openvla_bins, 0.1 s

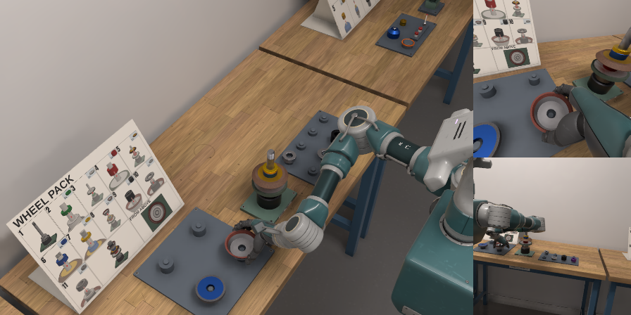R 24 244 1418, -46 73 50, -24 -65 72, 84, tips 11 22 127, 30 115 117, 4 127 121, -15 128 112, -28 36 54. Base. Camera 1244, -2 -69 -73

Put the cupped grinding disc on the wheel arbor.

128 128 126 128 128 128 181 128 128 128 128 128 128 128 128 128 128 128 128 128 128 128 128 128 128
